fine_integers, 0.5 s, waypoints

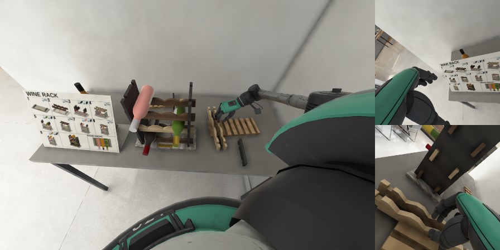R 434 -440 79, 7 16 -99, 37 92 17, 19, tips 15 30 125, 23 64 125, 6 64 125, -10 40 66, -22 39 60. L 484 356 567, 0 0 -100, -100 0 0, 96, tips 15 12 123, 21 -106 124, 4 -106 125, -13 -107 122, -28 -104 102. Base. Head -27 50. Camera 79 -35 657, 55 -29 -78, -45 -89 1
43370,-44009,7922,5852,30367,2577,1914,1501,2980,12455,2347,6389,12517,611,6401,12521,-994,4029,6638,-2161,3930,5967,48362,35561,56702,22197,-22217,13,9600,1503,1200,12308,2111,-10566,12423,402,-10620,12530,-1255,-10690,12154,-2815,-10437,10222,0,0,0,-4699,8727

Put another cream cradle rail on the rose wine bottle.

43319,-43570,3568,5856,30407,2844,1909,1521,3005,12388,2347,6408,12522,606,6439,12504,-997,3992,6620,-2138,3929,5996,48413,35544,56672,22195,-22214,7,9600,1501,1199,12308,2111,-10566,12424,402,-10620,12530,-1256,-10691,12154,-2815,-10437,10222,6,1,0,-4678,8720
